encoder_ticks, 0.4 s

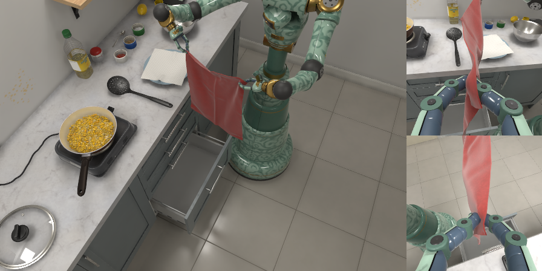R joints 37 51 1 90 99 -104 37, 394 -281 1246, 21 71 -67, 96 -28 0, 0, tips 0 0 97, 0 7 99. L joints 56 9 -20 68 92 -96 29, 457 -13 1245, -17 -91 -38, -98 19 1, 0, tips 0 -1 96, 0 -8 99. Torso joints 580. Camera 1258 266 2193, -47 -27 -84, -45 89 -3
2465,2633,2060,3077,3170,867,2473,0,0,0,97,0,7,99,2682,2150,1825,2827,3095,961,2377,0,0,-1,96,0,-8,99,580

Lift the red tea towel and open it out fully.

2465,2634,2060,3077,3170,868,2473,0,0,19,85,0,-23,79,2682,2150,1825,2827,3095,961,2377,1,0,-20,82,0,25,75,580
